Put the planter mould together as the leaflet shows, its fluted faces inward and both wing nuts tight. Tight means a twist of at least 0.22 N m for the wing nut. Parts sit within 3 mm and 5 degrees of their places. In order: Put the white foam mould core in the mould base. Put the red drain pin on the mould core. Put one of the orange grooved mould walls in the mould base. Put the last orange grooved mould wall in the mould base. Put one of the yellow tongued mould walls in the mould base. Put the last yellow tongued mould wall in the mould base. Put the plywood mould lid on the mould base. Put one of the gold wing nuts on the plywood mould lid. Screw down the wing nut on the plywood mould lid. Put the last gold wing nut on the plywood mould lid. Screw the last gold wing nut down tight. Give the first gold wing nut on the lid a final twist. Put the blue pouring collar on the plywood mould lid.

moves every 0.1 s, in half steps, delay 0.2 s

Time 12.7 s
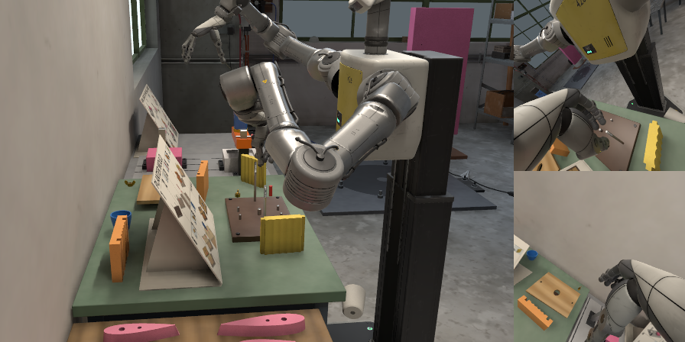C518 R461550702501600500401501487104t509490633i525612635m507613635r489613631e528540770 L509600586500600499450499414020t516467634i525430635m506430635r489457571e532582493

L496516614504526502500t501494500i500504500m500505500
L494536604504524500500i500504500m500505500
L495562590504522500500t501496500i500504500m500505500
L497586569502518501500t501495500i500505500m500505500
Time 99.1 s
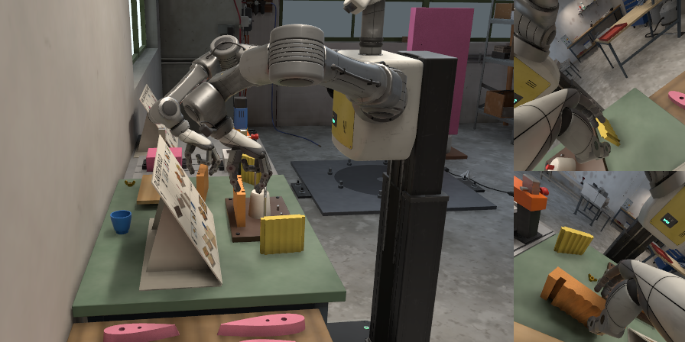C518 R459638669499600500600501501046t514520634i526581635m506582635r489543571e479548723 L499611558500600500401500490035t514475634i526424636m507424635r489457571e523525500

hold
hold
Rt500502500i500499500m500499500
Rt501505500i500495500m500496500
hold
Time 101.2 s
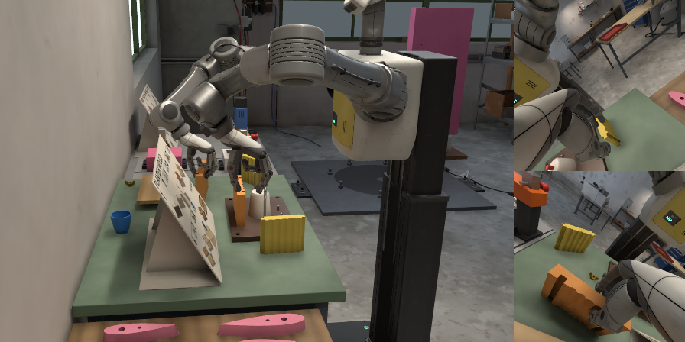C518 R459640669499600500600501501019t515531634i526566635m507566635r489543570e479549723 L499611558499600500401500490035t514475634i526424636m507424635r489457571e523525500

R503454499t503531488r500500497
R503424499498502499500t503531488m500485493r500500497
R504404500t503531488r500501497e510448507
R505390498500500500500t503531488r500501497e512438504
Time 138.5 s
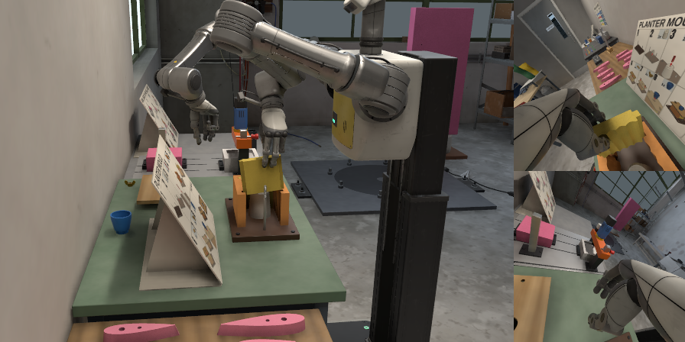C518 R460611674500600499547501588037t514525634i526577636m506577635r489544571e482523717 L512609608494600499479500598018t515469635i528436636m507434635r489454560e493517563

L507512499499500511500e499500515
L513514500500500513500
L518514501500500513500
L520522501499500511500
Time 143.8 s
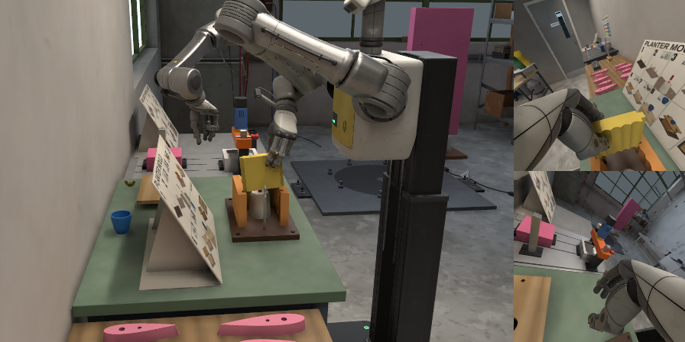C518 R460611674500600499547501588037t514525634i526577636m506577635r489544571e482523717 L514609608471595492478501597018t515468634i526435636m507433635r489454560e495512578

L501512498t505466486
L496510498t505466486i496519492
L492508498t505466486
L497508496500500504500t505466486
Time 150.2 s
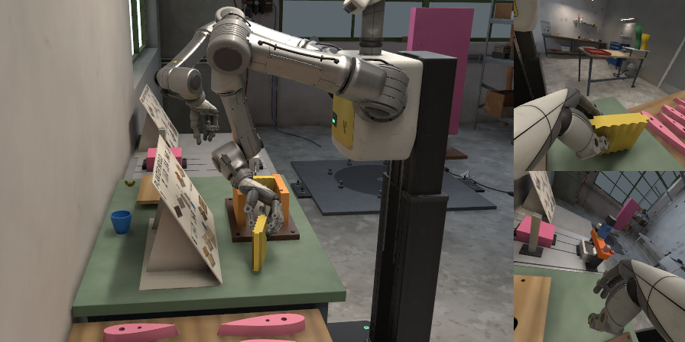C518 R460611674500600499547501588037t514525634i526577636m506577635r489544571e482523717 L508641561494574434400497507018t516468634i526434636m507433635r489454560e490527565

L502498501
R503498499
hold
L501498498
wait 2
L503508499
L503516499t508465485
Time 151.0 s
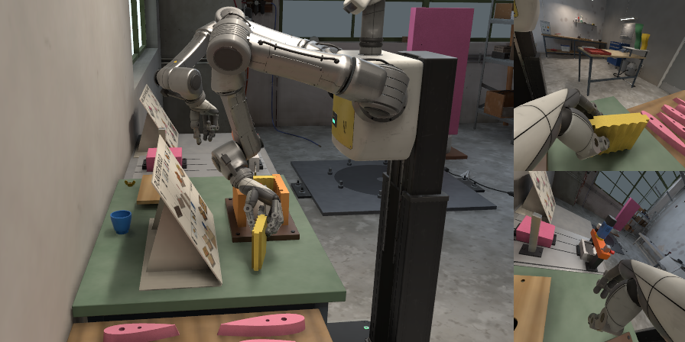C518 R460611674500600499547501588037t514525634i526577636m506577635r489544571e482523717 L508641561494575434400497507018t516468634i526434636m507433635r489454560e490527565

L503518499t509465485
L503514499t509465485
Lt509465485
Lt509465485
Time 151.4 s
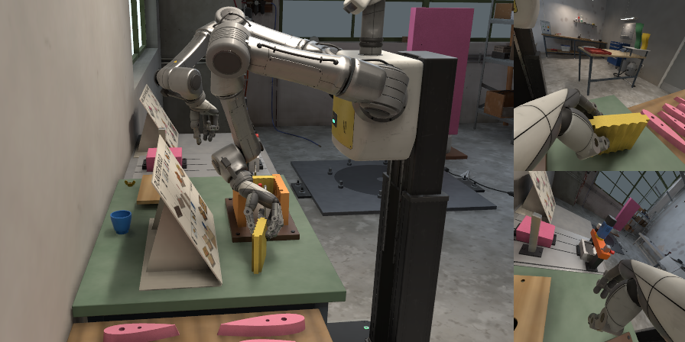C518 R460611674500600499547501588037t514525634i526577636m506577635r489544571e482523717 L508643561494575434400497507018t516468634i526434636m507433635r489454560e489529565

Lt509465485
Lt509465485
Lt507473490i498514495m499511495
Lt502491498i499505499m500504499
Lt500501500i499500500m501500500
Li500499500m500499500
hold
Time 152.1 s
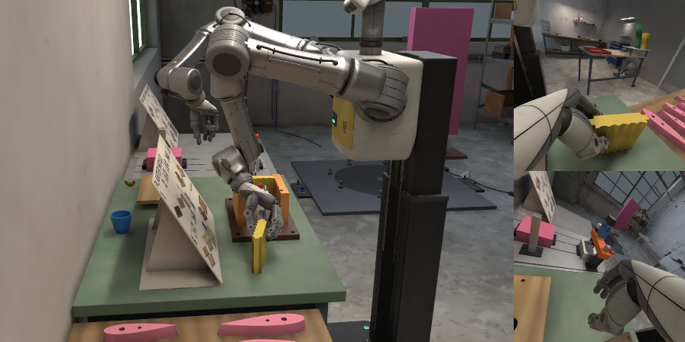C518 R460611674500600499547501588037t514525634i526577636m506577635r489544571e482523717 L508644561493575434400497507019t516468634i526434636m507432636r489454560e489530565

Lt500500499i500499500m499499500
Lt500502500i500497500m500497500
Lt499505500i499492499m500493500r500501503
Lt499508500i500490499m500491500r500502506
Lt499509499i500490499m500491499r500503507
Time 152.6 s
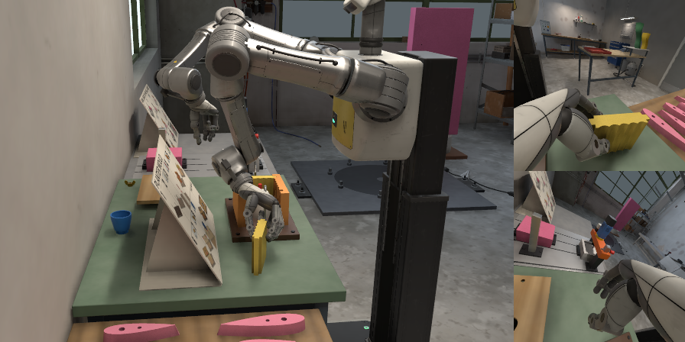C518 R460611674500600499547501588037t514525634i526577636m506577635r489544571e482523717 L508644561494575434400497507024t515471634i526431637m507430636r489454560e489530565

Lt499506500i500493500m500494500r500501506
Lm500497500r500500505
hold
Lr500500502
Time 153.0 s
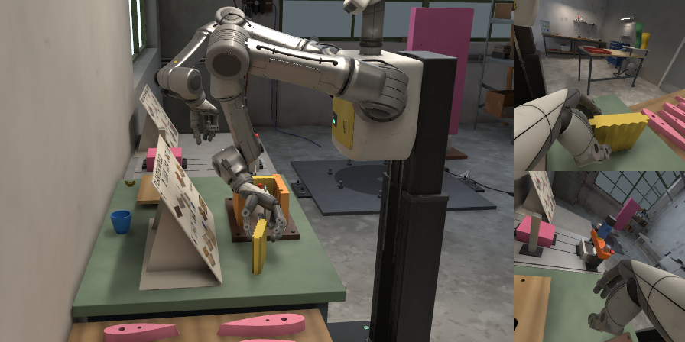C518 R460611674500600499547501588037t514525634i526577636m506577635r489544571e482523717 L508644561494575434400497507044t514480634i525420635m507419635r489457568e489530565

hold
Lt500499500
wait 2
L504478509
L506458514503500499500e509466500
L503452506514502499500e516450475
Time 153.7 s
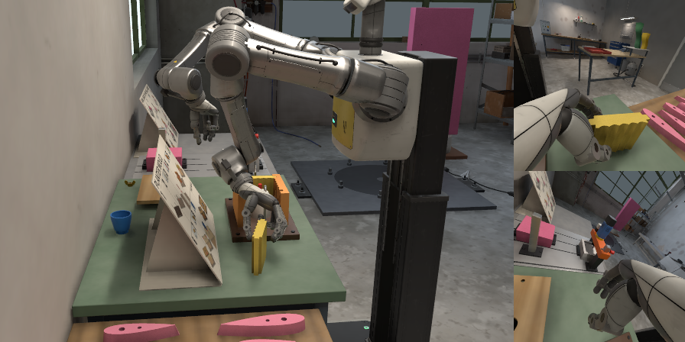C518 R460611674500600499547501588037t514525634i526577636m506577635r489544571e482523717 L508644561494575434400497507046t514480634i525418636m507418636r489456571e489530565

L502460492526502498500
L499472477533502497500
L498484470536502497500
L499492468537504495500
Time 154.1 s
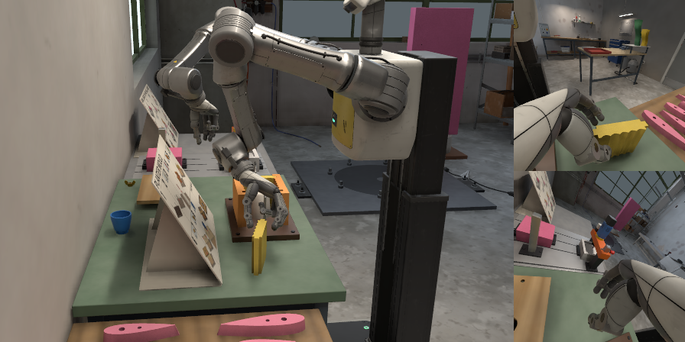C518 R460611674500600499547501588037t514525634i526577636m506577635r489544571e482523717 L508636563493580441400497508046t514480634i525418636m507418636r489456571e492521560

L498494470537504495500e536490403
L497492471536504497500e539492410
L497492471536504497500e543496412
L499494472534504496500
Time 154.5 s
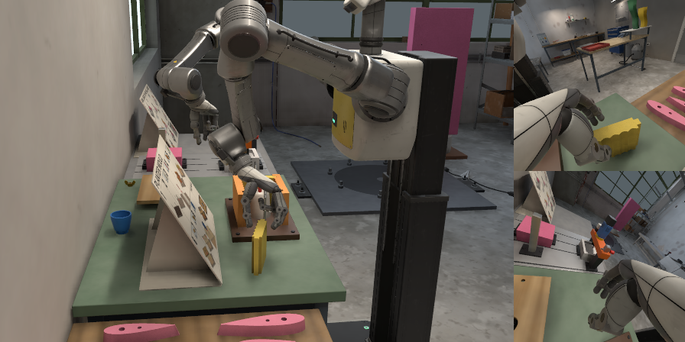C518 R460611674500600499547501588037t514525634i526577636m506577635r489544571e482523717 L508635558495593464400499509046t514480634i525418636m507418636r489456571e499516539

L497494471535502494500
L498494470535502494500
L499494468535502494500e555526414
L498496470536504497500e559534416
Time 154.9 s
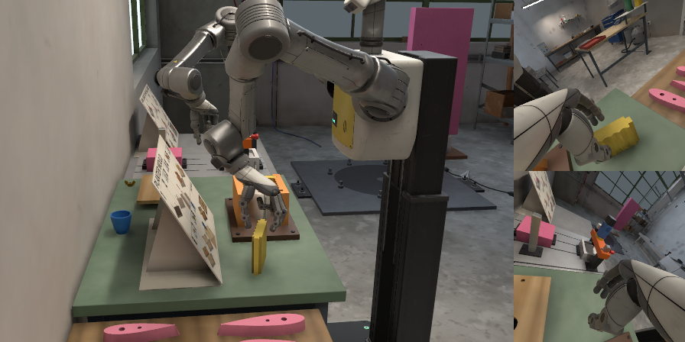C518 R460611674500600499547501588037t514525634i526577636m506577635r489544571e482523717 L507634553498599489401499511046t514480634i525418636m507418636r489456571e509516521

L497496471534504496500e551536430
L499496481520502497500
L501498494507500499500
hold
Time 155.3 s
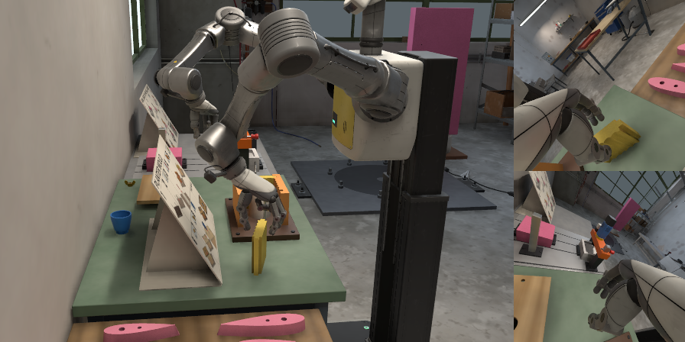C518 R460611674500600499547501588037t514525634i526577636m506577635r489544571e482523717 L506633547502599514401500514046t514480634i525418636m507418636r489456571e521521504

hold
hold
hold
L502508501
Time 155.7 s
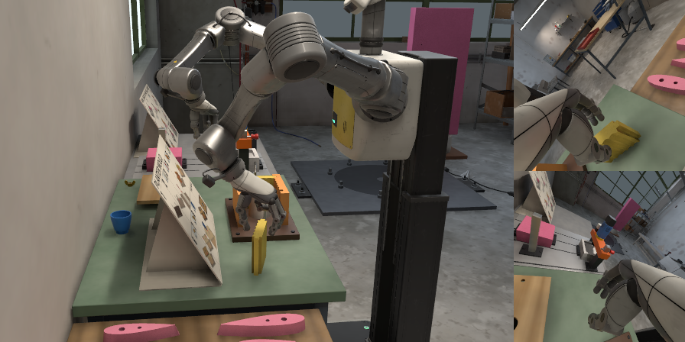C518 R460611674500600499547501588037t514525634i526577636m506577635r489544571e482523717 L506633547502598517401500514046t514480634i525418636m507418636r489456571e522522502

L502518501
L502524501
L502524501500498500500
L502518501
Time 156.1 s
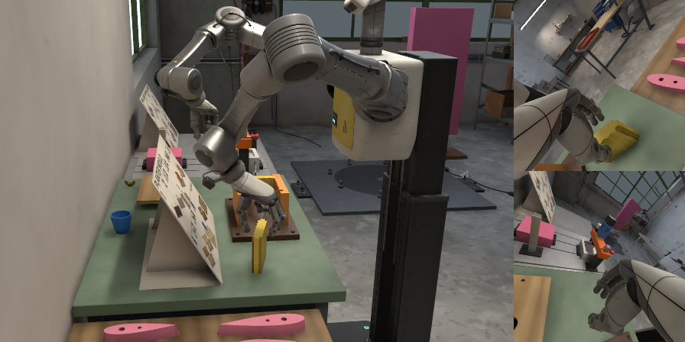C518 R460611674500600499547501588037t514525634i526577636m506577635r489544571e482523717 L506635547502598517401500514046t514480634i525418636m507418636r489456571e522523502

L502514501500500500500
hold
hold
hold
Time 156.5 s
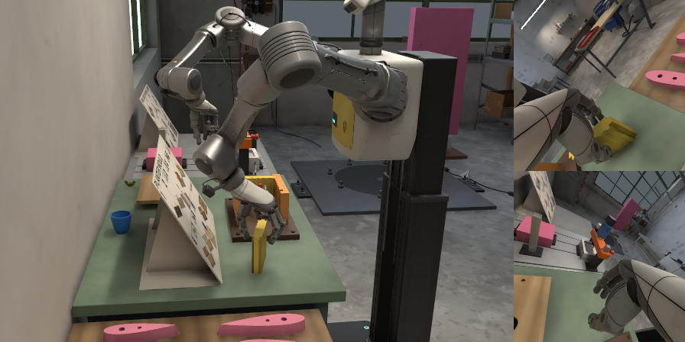C518 R460611674500600499547501588037t514525634i526577636m506577635r489544571e482523717 L506639547502598517401500513046t514480634i525418636m507418636r489456571e520526503

L502498501
Lt500498500i500502500m500502500
Lt501495500i500506500m500505500
Lt501495500m500505500
Lt501495500i500506500m500505500
Lt501496500i500506500m500505500
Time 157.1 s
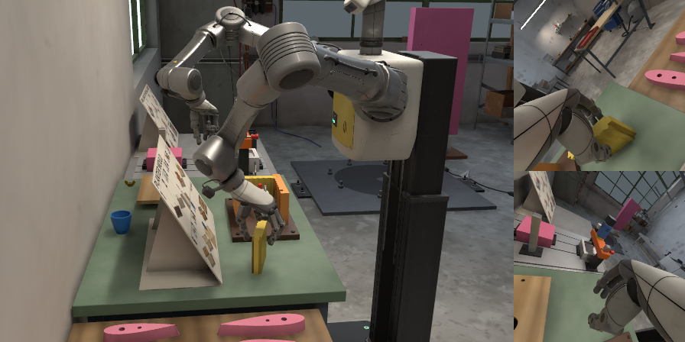C518 R460611674500600499547501588037t514525634i526577636m506577635r489544571e482523717 L506639547502598517401500513043t514479634i525419636m507420635r489456571e520526503

Lt501496500i500506500m500505500
Lt501496500i500506500m500506500
Lt501495500i500506500m500506500
Lt501495500i500506500m500506500
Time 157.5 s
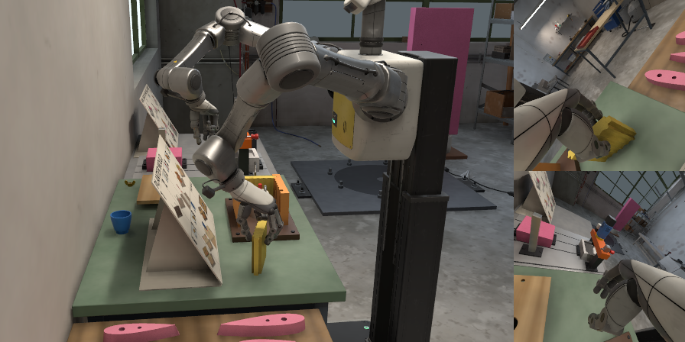C518 R460611674500600499547501588037t514525634i526577636m506577635r489544571e482523717 L506639547502598517401500513028t515472634i525429636m507427636r489456571e520526503

Lt500500499i500501500m500506500
Lt501493498i500504498m500503498
Lt502480494i499510496m499507496r500500498
Lt504468489i498515495m499512494r500500497
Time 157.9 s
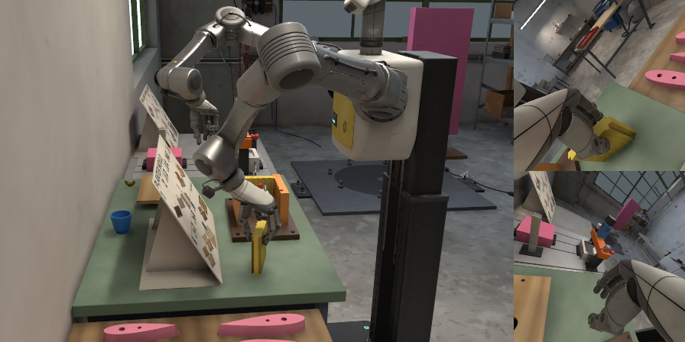C518 R460611674500600499547501588037t514525634i526577636m506577635r489544571e482523717 L506639547502598517401500513021t515471635i526433636m507433636r489456571e520526503

Lt504467487i497516494m499514493r500500497
Lt503468487m499515493r500500497
Lt503468488i497517494r500500497
Lt503469488r500500497
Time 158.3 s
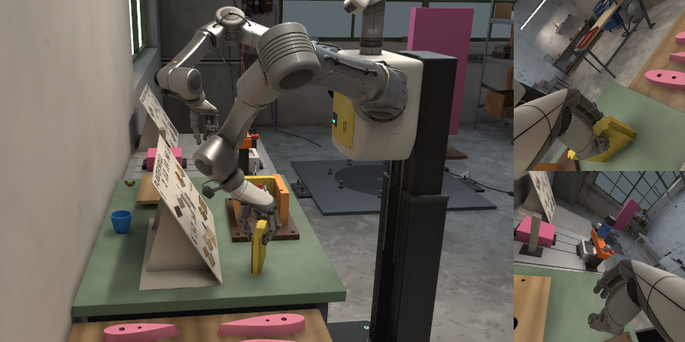C518 R460611674500600499547501588037t514525634i526577636m506577635r489544571e482523717 L506639547502598517401500513018t516468634i526434635m507433635r489456569e520526503

Lt503469488r500499497
Lt503468487r500499497
Lt503468487r500499497
Lt503468487
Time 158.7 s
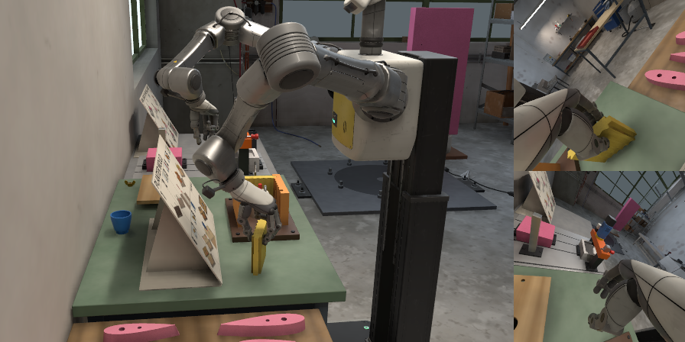C518 R460611674500600499547501588037t514525634i526577636m506577635r489544571e482523717 L506639547502598517401500513018t516468634i526434636m507433635r489456564e520526503

Lt503469487r500499498
L503498504t503469488
Lt503469488r500499499
Lt503469488
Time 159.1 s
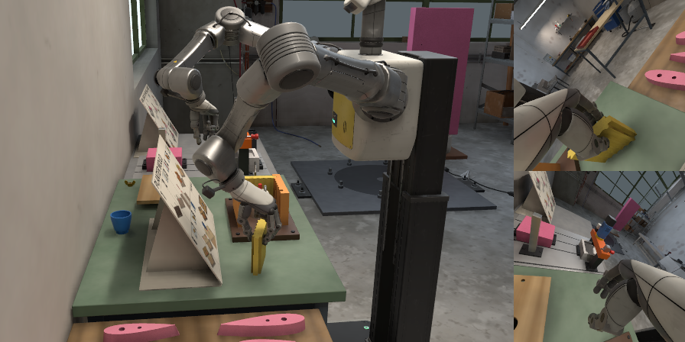C518 R460611674500600499547501588037t514525634i526577636m506577635r489544571e482523717 L506639547502598517401500513018t516468634i526434636m507433635r489454561e520526503

Lt503469488
Lt503469488
L502486501t503469488
L502464501t503469488e508480502
L502438501t503469488e518462501
L501416503t503469488e529454497
